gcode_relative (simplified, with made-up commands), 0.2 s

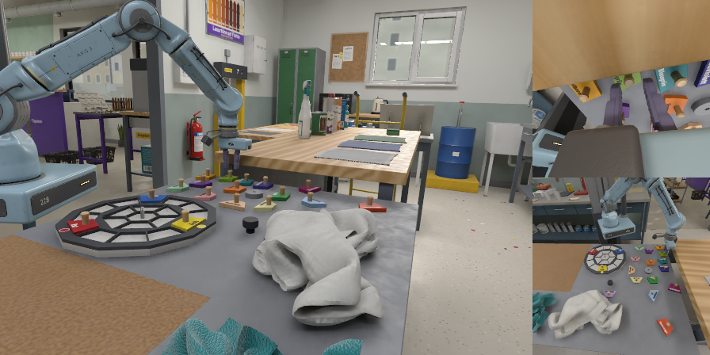R 587 259 53, 0 0 -100, 92 -40 0, 27. Base. Camera 734 -825 268, -2 97 -23, 100 3 3

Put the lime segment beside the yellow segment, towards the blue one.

G91 G1 X1.5 Y-1.3 Z-6.1
